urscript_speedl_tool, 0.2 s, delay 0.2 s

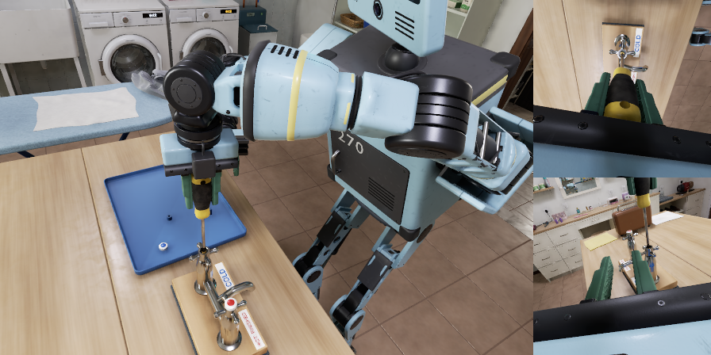R -45 474 605, 16 8 -98, -99 0 -16, 26. L -76 409 438, 0 100 -1, 95 0 31, 32. Base. Camera 1563, 5 63 78, 100 -9 0

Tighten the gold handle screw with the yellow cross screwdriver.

speedl(in_tool([0.000, 0.000, 0.000, 0.00, 0.00, 0.00]), a=5) # right
rq_move(194) # right
speedl(in_tool([-0.001, -0.004, 0.000, -0.01, 0.01, 1.44]), a=5) # left
rq_move(255) # left
set_base([0.000, 0.000, 0.00])
